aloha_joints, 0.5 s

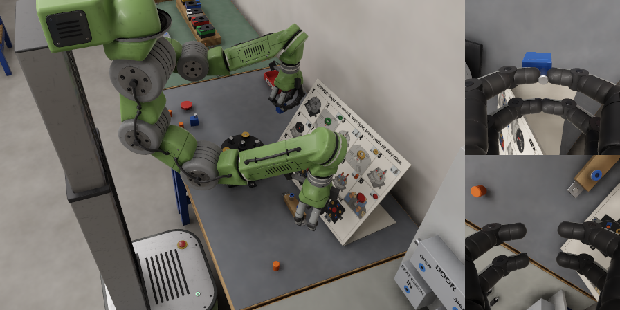R joints 30 -8 47 79 106 163 35, 425 -399 123, 0 0 -100, 76 65 0, 29, tips 18 -23 130, 18 23 131, -18 23 131, -18 -23 130. L joints -18 11 49 50 126 139 -19, 556 41 135, 2 0 -100, 96 28 2, 4, tips 18 11 130, 18 -10 130, -18 -6 129, -18 6 129. Torso joints 813. Base. Camera 8 -968 1012, 24 68 -70, 94 -34 -1
[-0.322, 0.189, 0.851, 0.872, 2.200, 2.432, -0.328, 0.03, 0.018, 0.011, 0.130, 0.018, -0.010, 0.130, -0.018, -0.006, 0.129, -0.018, 0.006, 0.129, 0.529, -0.141, 0.826, 1.372, 1.854, 2.852, 0.617, 0.23, 0.018, -0.023, 0.130, 0.018, 0.023, 0.131, -0.018, 0.023, 0.131, -0.018, -0.023, 0.130, 0.813, 0.000, 0.000, 0.000]

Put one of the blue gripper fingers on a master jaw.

[-0.532, -0.046, 1.065, 0.984, 2.035, 2.653, 0.070, 0.00, 0.018, -0.002, 0.122, 0.018, 0.009, 0.117, -0.018, 0.011, 0.117, -0.018, -0.011, 0.118, 0.529, -0.117, 0.766, 1.408, 1.855, 2.851, 0.619, 0.23, 0.018, -0.023, 0.131, 0.018, 0.023, 0.131, -0.018, 0.023, 0.130, -0.018, -0.022, 0.131, 0.818, 0.000, 0.000, 0.000]
